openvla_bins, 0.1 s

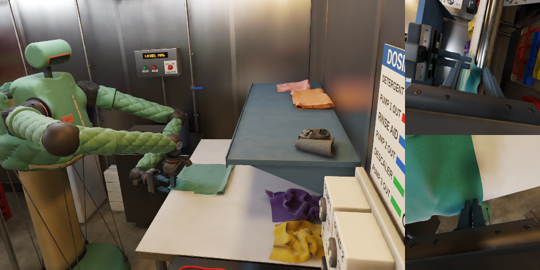R -136 230 1533, -1 93 37, -28 35 -89, 4. L -163 240 1558, 79 15 -59, 7 94 34, 44. Base. Camera 1646, -8 -94 -34

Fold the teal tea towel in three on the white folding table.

128 128 128 128 128 128 16 127 127 128 128 128 128 92 128 128 128
